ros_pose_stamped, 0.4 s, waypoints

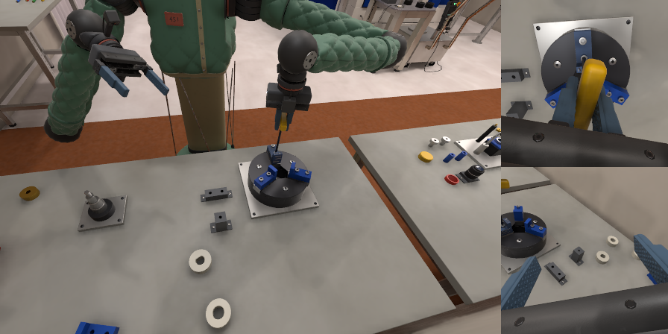R 619 -63 341, 67 65 -36, 74 -52 44, 110. L 622 288 224, 0 0 -100, 18 98 0, 17. Camera 1131 113 648, -64 12 -76, 11 99 6
right_pose: {position: {x: 0.6194, y: -0.0629, z: 0.3405}, orientation: {x: -0.668, y: -0.485, z: -0.559, w: 0.079}}
right_gripper: {position: 0.1100}
left_pose: {position: {x: 0.6225, y: 0.2879, z: 0.2242}, orientation: {x: -0.089, y: -0.996, z: 0.001, w: 0.002}}
left_gripper: {position: 0.0173}

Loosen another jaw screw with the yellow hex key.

right_pose: {position: {x: 0.6192, y: -0.0626, z: 0.3407}, orientation: {x: -0.667, y: -0.485, z: -0.560, w: 0.079}}
left_pose: {position: {x: 0.6225, y: 0.2868, z: 0.2169}, orientation: {x: -0.178, y: -0.984, z: 0.001, w: 0.003}}
left_gripper: {position: 0.0000}
